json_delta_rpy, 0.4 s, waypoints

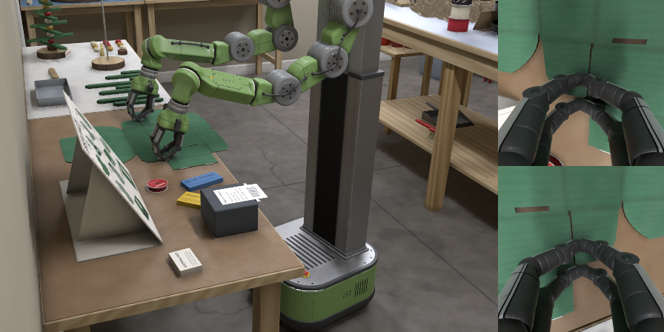R 602 -290 857, 36 0 -93, 91 -22 35, 0, tips 18 -6 145, 18 3 146, -18 5 146, -18 -4 146. L 672 50 857, 32 -15 -93, -92 16 -35, 0, tips 18 5 145, 18 -4 146, -18 -5 147, -18 4 146. Base. Camera 1359 1527 1574, -51 -75 -42, -83 56 1

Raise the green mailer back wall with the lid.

{"right": {"position": {"x": -38.4, "y": 28.1, "z": -3.8}, "rotation": {"roll": 0.4, "pitch": 0.3, "yaw": -0.7}, "thumb": {"thumb_x": 0.0, "thumb_y": 28.2, "thumb_z": -18.8}, "index": {"index_x": 0.0, "index_y": -40.1, "index_z": -32.4}, "middle": {"middle_x": 0.0, "middle_y": -42.0, "middle_z": -33.9}, "ring": {"ring_x": 0.0, "ring_y": 40.8, "ring_z": -31.9}}, "left": {"position": {"x": -31.9, "y": 24.6, "z": -3.8}, "rotation": {"roll": 0.0, "pitch": 0.7, "yaw": -1.3}, "thumb": {"thumb_x": 0.0, "thumb_y": -28.1, "thumb_z": -19.6}, "index": {"index_x": 0.0, "index_y": 40.7, "index_z": -33.4}, "middle": {"middle_x": 0.0, "middle_y": 41.4, "middle_z": -33.3}, "ring": {"ring_x": 0.0, "ring_y": -40.5, "ring_z": -32.7}}}
